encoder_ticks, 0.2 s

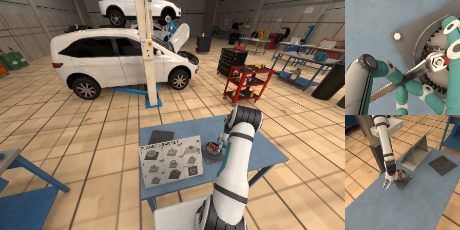R joints 39 52 83 -7 56 -45, 493 -381 77, -20 3 -98, 97 18 -19, 11, tips 0 -13 133, 89 -29 145, 7 11 133, -9 10 133, -89 -29 145. Torso joints 805. Base. Camera 26 164 883, 76 -18 -63, -23 -97 0
2490,2637,2989,1968,2682,1541,11,0,-13,133,89,-29,145,7,11,133,-9,10,133,-89,-29,145,805,0,0,2048

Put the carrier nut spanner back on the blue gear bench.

2490,2636,2991,1971,2682,1551,0,0,-4,125,89,-29,145,9,6,131,-9,7,131,-90,-29,144,805,0,0,2048
